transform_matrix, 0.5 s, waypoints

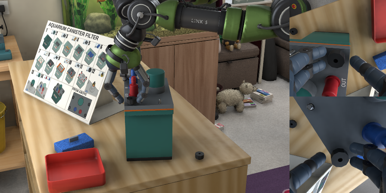R 710 -99 205, 8 10 -99, 32 94 12, 34, tips 0 -26 145, 12 26 146, -12 25 146. L 709 77 209, -12 -5 -99, 99 -3 -12, 34, tips 0 26 145, 12 -25 146, -12 -25 146. Base. Camera 666 1128 672, 0 -92 -40, -100 0 -2
right matrix: -0.944 0.319 0.080 0.710 0.326 0.940 0.097 -0.099 -0.044 0.118 -0.992 0.205; gripper: 0.034; thumb: 0.000 -0.026 0.145; index: 0.012 0.026 0.146; middle: -0.012 0.025 0.146
left matrix: 0.024 0.992 -0.123 0.709 0.998 -0.031 -0.052 0.077 -0.056 -0.122 -0.991 0.209; gripper: 0.034; thumb: 0.000 0.026 0.145; index: 0.012 -0.025 0.146; middle: -0.012 -0.025 0.146
base: 0.000 0.000 0.000

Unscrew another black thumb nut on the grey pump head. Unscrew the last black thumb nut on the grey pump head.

right matrix: -0.953 0.292 0.081 0.711 0.299 0.948 0.104 -0.099 -0.047 0.123 -0.991 0.205; gripper: 0.012; thumb: 0.000 -0.015 0.143; index: 0.012 0.016 0.145; middle: -0.012 0.016 0.145
left matrix: -0.002 0.992 -0.123 0.709 0.998 -0.004 -0.055 0.077 -0.055 -0.123 -0.991 0.209; gripper: 0.012; thumb: 0.000 0.016 0.143; index: 0.012 -0.016 0.145; middle: -0.012 -0.016 0.145
